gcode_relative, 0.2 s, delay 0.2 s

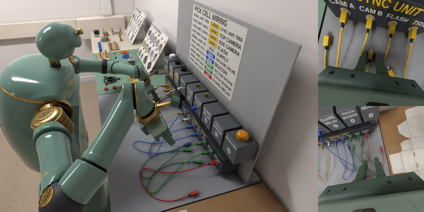R 455 -379 257, 50 0 -87, 0 -100 0, 22. L 576 212 25, 50 -1 -87, -3 -100 0, 26. Camera 281 -844 742, 23 78 -58, 96 -29 0

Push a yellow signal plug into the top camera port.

T2 G91 G1 X0.2 Y0.7 Z-1.4 A0.0 B0.0 C0.0 S0.0
